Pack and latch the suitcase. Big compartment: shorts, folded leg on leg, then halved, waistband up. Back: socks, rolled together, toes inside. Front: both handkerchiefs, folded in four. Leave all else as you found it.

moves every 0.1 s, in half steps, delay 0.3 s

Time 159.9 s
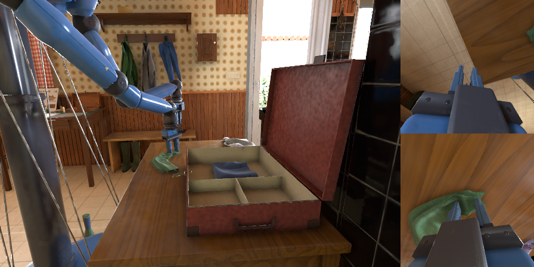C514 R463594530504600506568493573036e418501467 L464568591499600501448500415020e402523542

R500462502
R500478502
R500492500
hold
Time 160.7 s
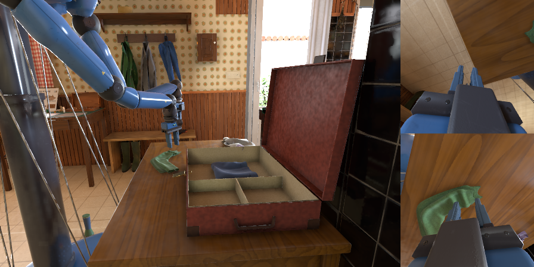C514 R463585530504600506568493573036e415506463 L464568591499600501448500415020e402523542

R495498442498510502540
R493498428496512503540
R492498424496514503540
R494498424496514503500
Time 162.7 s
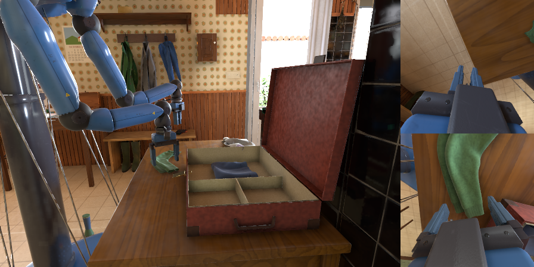C514 R460589481500600500588500548094e398526429 L464568591499600501448500415020e402523542

R498522500
R498522500
R498516500
R498510500
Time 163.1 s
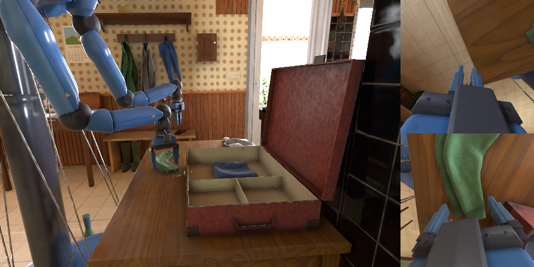C514 R459593481500600500588500548094e398526429 L464568591499600501448500415020e402523542

R498504500
hold
hold
R500502500500500500465
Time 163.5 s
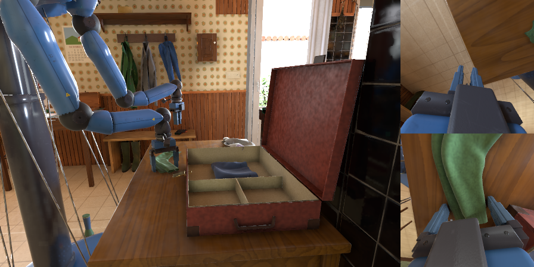C514 R459596481500600500588500548094e398526429 L464568591499600501448500415020e402523542

hold
hold
L500500500
hold
hold
R498502498
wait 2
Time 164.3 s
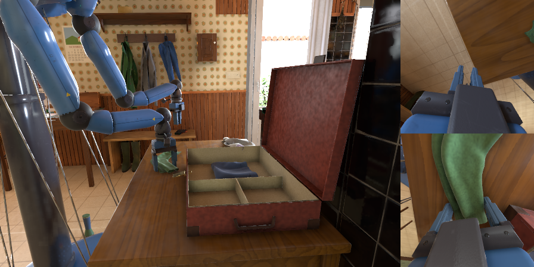C514 R459596481499600500587501548069e398526430 L464568591499600501448500415020e402523542

hold
R498502498500500500517
hold
hold
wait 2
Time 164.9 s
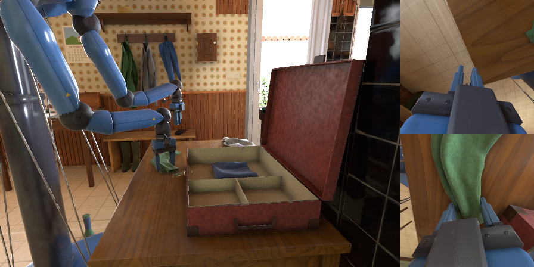C514 R459596481500600500588500548059e398526429 L464568591499600501448500415020e402523542

hold
hold
R500502500
hold
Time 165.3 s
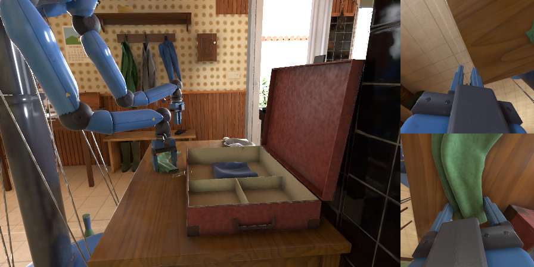C514 R459596481500600500588500548075e398526429 L464568591499600501448500415020e402523542

hold
R500488500
R500474500
R500466500
R500468498
R500480500
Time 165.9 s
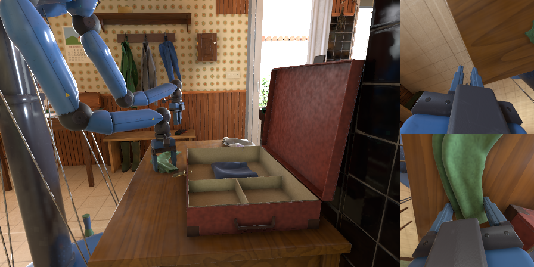C514 R459595481500600500588500548075e398526429 L464568591499600501448500415020e402523542

hold
R500498500
hold
R500500500500502500460
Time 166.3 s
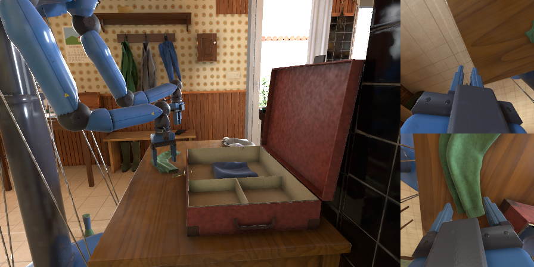C514 R459589481500600500588500548075e397526429 L464568591499600501448500415020e402523542

R502500500500510500460
R504500499500518500460
R506500499500526500460
R508500499500532500473
R508500501500534500500
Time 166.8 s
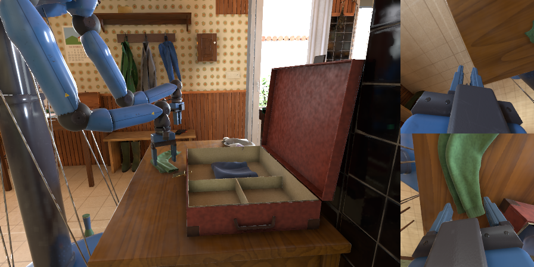C514 R459589481500600500589500545072e397526429 L464568591499600501448500415020e402523542

R508502501500536500500
R508502499500536500500
R508500499500536500500
R506500499500534500500
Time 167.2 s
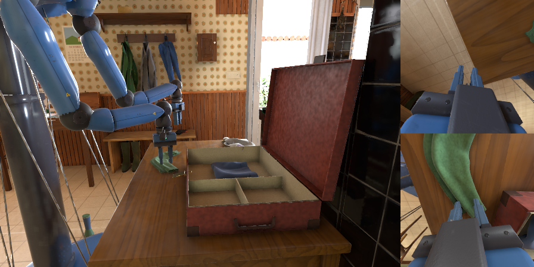C514 R461589480500600500597500524030e399526429 L464568591499600501448500415020e402523542

R506500499500534500500
R508500499500536500500
R508502499500536500500
R506502499500534500500
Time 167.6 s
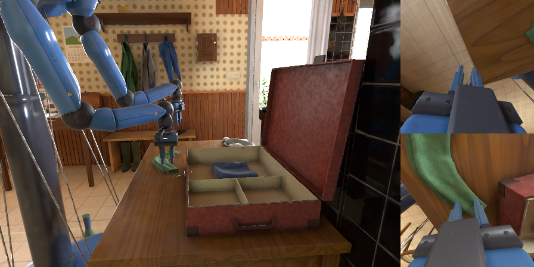C514 R463590480500600500600500497030e400526430 L464568591499600501448500415020e402523542

R508500499500534500500
R508500501500536500500
R508500501500536500500
R508500499500534500500
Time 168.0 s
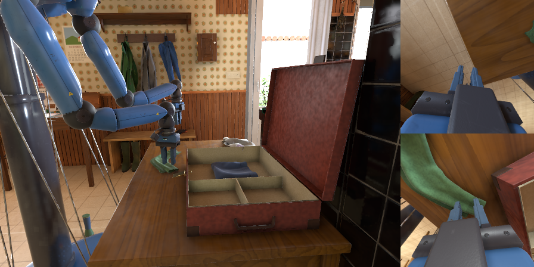C514 R464590480500600500595500470030e401525430 L464568591499600501448500415020e402523542

R506502499500534500500
R506502499500534500500
R508500499500534500500
R508500499500536500500
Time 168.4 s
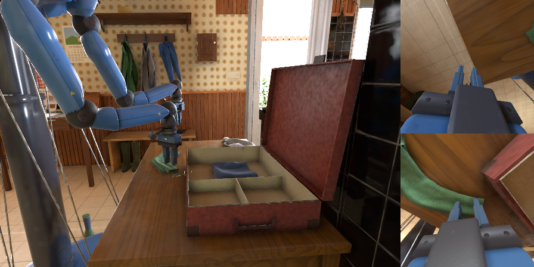C514 R466590480500600500584501446030e402525431 L464568591499600501448500415020e402523542

R508500499500534500500
R506500499500526500500
R502500500500518500500
R500500500500510500500
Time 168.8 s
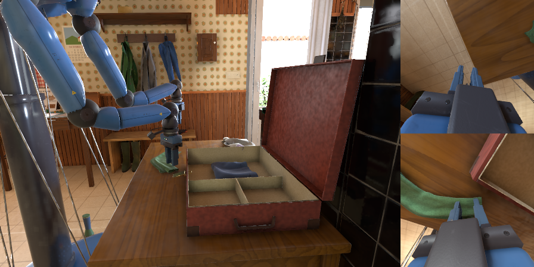C514 R467591479499600500566501425030e404524432 L464568591499600501448500415020e402523542

hold
hold
R500508500
R500518500
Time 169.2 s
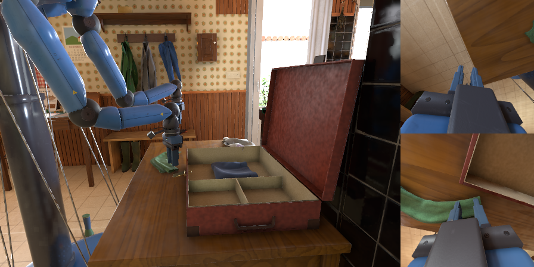C514 R468591479499600500554501416030e404524432 L464568591499600501448500415020e402523542

R500522500
R500520500
R498512500
hold
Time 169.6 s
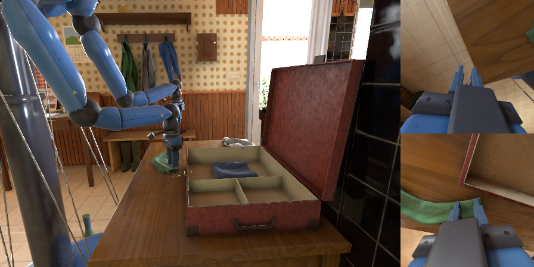C514 R468593479499600500554501416030e404524432 L464568591499600501448500415020e402523542

hold
R500504498
hold
hold
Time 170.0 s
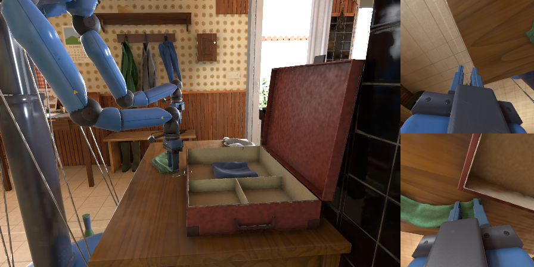C514 R468595479500600500554501416030e405524432 L464568591499600501448500415020e402523542

R498502498
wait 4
R500504500500500500490
R500504500500500500490
R498502498500500500490
hold
R500504498500500500490
R500502498500500500490
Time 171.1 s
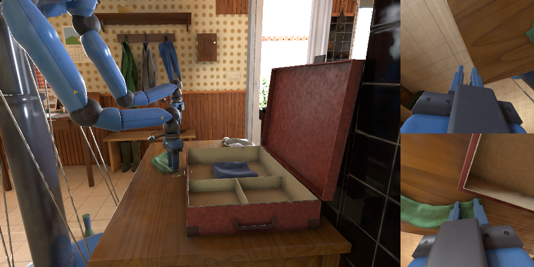C514 R468595479500600500554501416024e405524432 L464568591499600501448500415020e402523542

R498502498500500500494
R498504500500500500495
R498504500500500500494
R498502498
hold
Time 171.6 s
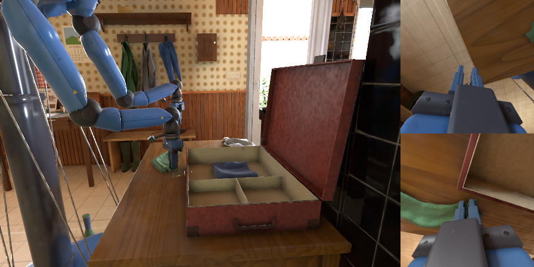C514 R468595479500600501554501416011e405524432 L464568591499600501448500415020e402523542

hold
hold
R500504498498500500490
hold
hold
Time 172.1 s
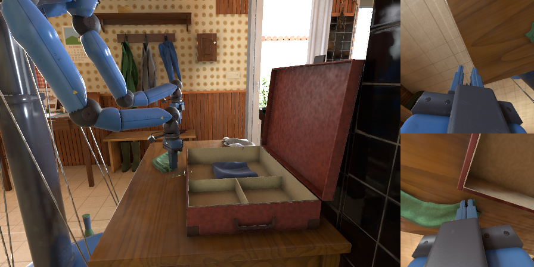C514 R468595479500600501554501416005e405524432 L464568591499600501448500415020e402523542

R500502500
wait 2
R498494500
R496482503
R497472505502500498500
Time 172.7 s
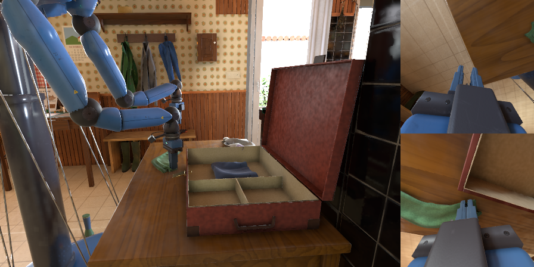C514 R468595479499600500554500416004e405524433 L464568591499600501448500415020e402523542

R495466507
R495464507
R495464505
R490470502
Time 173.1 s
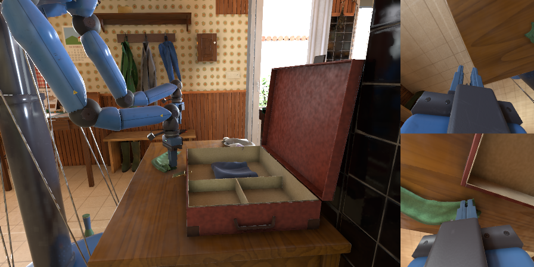C514 R468592480500600500554500416004e404524432 L464568591499600501448500415020e402523542

R484476498500504500500
R474486492500508500500
R467494485500510500500
R467496483500512500500
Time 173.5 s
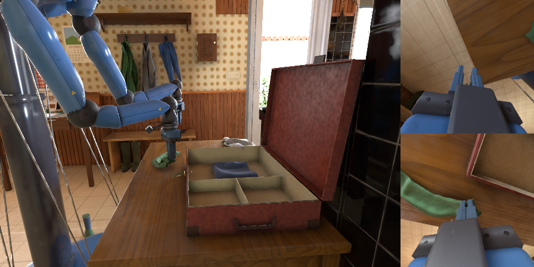C514 R466584481501600501554500416004e403525432 L464568591499600501448500415020e402523542

R469496485500512500500
R480506487500508500500
R495518491500504502500
R505528493
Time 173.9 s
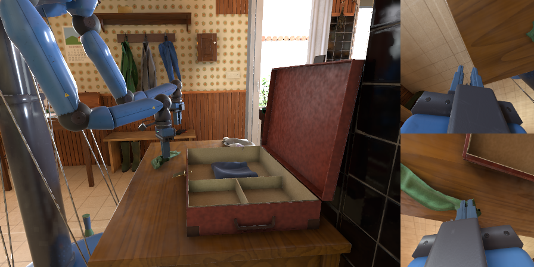C514 R460582478501600501548500412004e397527428 L464568591499600501448500415020e402523542

R512532496
R514534496
R512532498
R508526499
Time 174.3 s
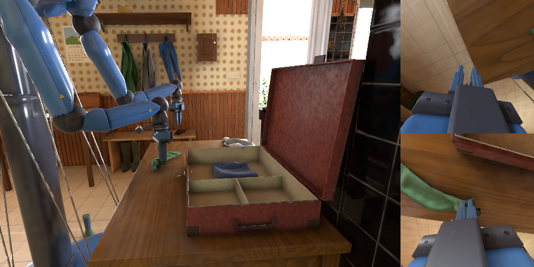C514 R458585476500600501544501410004e395527426 L464568591499600501448500415020e402523542

R506518497
hold
R502502500
hold
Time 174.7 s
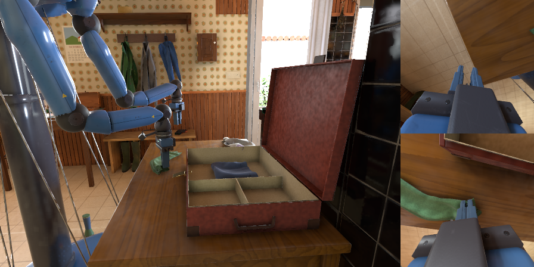C514 R460593475500600501544501410004e397527427 L464568591499600501448500415020e402523542

hold
R500498500500500498536
hold
hold
hold
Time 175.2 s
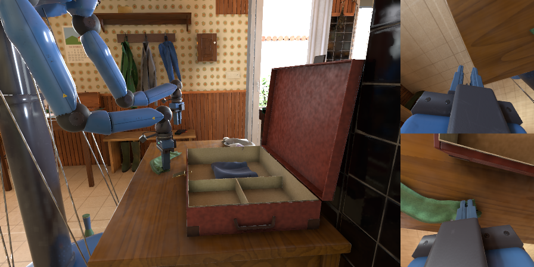C514 R461594475500600501544501410004e397527427 L464568591499600501448500415020e402523542

hold
hold
hold
hold
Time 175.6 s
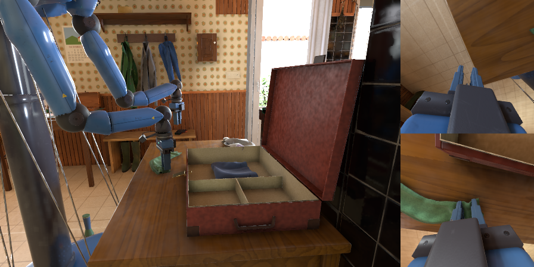C514 R461594475501600501544500410029e397527427 L464568591499600501448500415020e402523542

R500480500
R500462500
R498454500
R498458498
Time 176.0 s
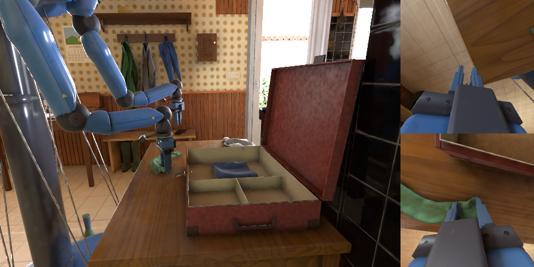C514 R461593475501600501544500410040e397527427 L464568591499600501448500415020e402523542

R500476498
hold
R500498500
hold
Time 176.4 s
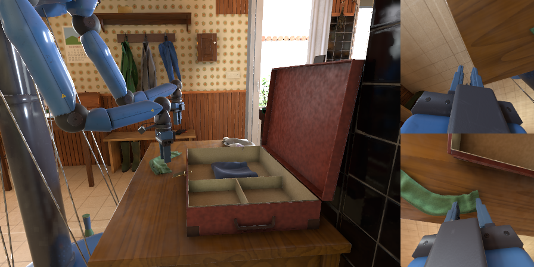C514 R461584475501600501544500410040e396527427 L464568591499600501448500415020e402523542

R500498498500502500500
R501494480500504500500
R502486457502508498500
R504478437501512494500
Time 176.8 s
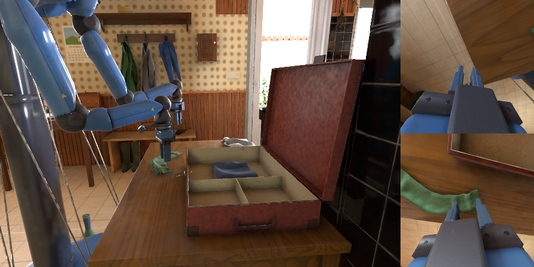C514 R461584475501600501544500410040e397527427 L464568591499600501448500415020e402523542

R507474424501514492500
R504472418503516491500
R504472418503516493500
R504472418501516494500
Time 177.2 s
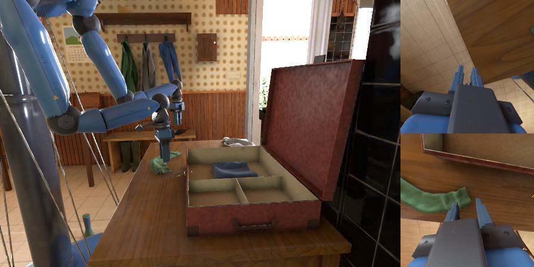C514 R462580464504600501537500407040e393528422 L464568591499600501448500415020e402523542

R506472418501516492500
R506472418501516492500
R505474416501514494500
R503482415499512496500
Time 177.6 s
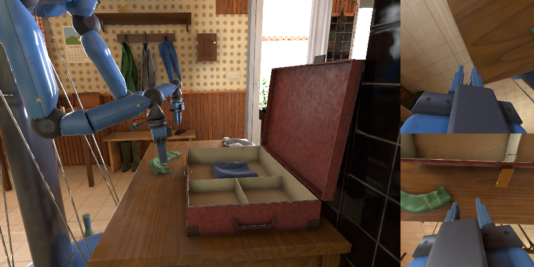C514 R463574446510599503526501403040e385529416 L464568591499600501448500415020e402523542

R501494415499510496500
R499500413500510498500
R496500412498508498500
R496502412498508498500
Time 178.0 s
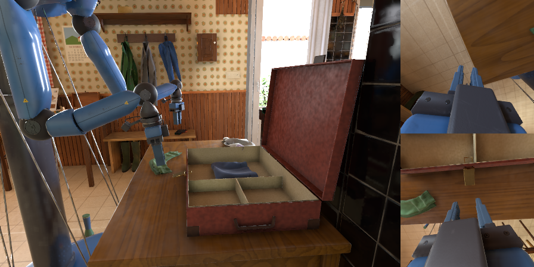C514 R464569428514599503516501401040e379529414 L464568591499600501448500415020e402523542

R498502411498508498500
R499502413500508498500
R499502413500508498500
R500500411498508498500
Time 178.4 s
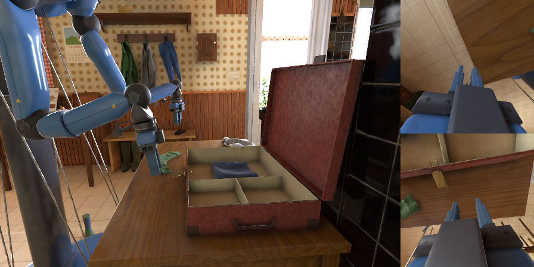C514 R464569408516599502509501400040e376529414 L464568591499600501448500415020e402523542

R501500415498508498500
R500500433498508500500
R501500453
R500500476500502500500
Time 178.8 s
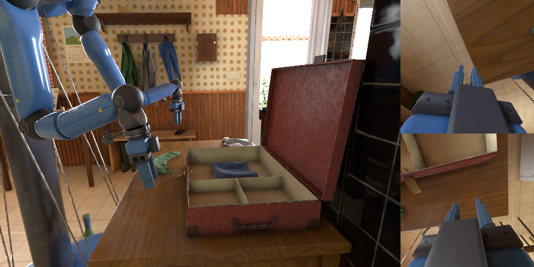C514 R463569389518598501503501400040e379529414 L464568591499600501448500415020e402523542

hold
hold
hold
hold
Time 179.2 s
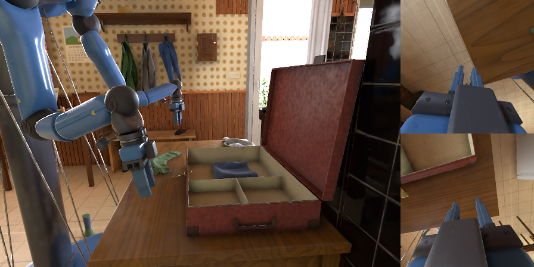C514 R463569380518598501500501400040e382529413 L464568591499600501448500415020e402523542

R499500496 L500502490498508498510
R499502492 L503504477495514497500
R496504490 L503506467491520497500
R494506489498500502500 L504508461491526497500
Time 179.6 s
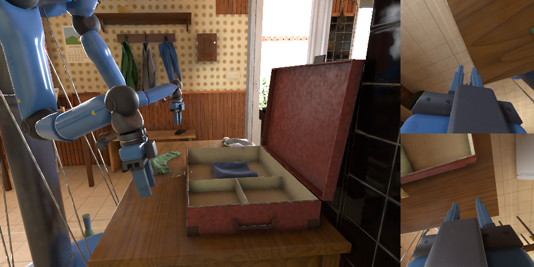C514 R464569380518598501500501400040e382529413 L464568590499600501447500415020e402523542

R494506487 L506508459489528496500
R496506486500500502500 L504508459489528496500
R494506489 L504508459489528496500
R494506489500500502500 L503508457489528496500
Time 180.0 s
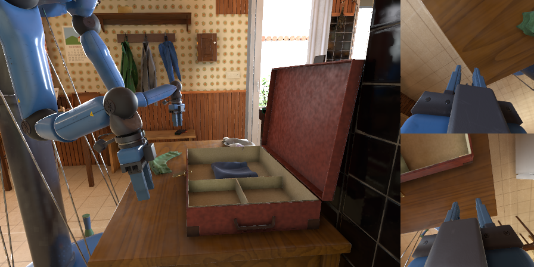C514 R463570378517599500500500400040e382529413 L465569583501600495434497425030e400524540

R494506489 L503508457489526496500
R496506488 L504508459489526496500
R496506488500500502500 L504508459491528495500
R496504488 L504508459491528495500
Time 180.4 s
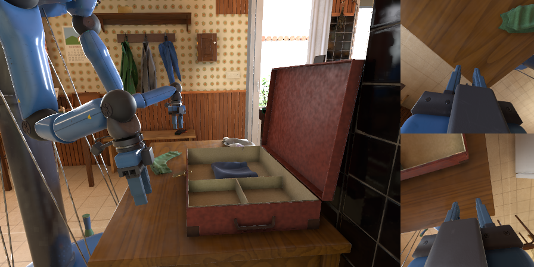C514 R462572375516599501500501400040e383529412 L466571574503599486419494441030e399525538

R496504488498500502500 L504508459489526496500
R496504486 L504508459489526496500
R496506486500500502500 L504508459489528496500
R496506488 L504508459489528496500
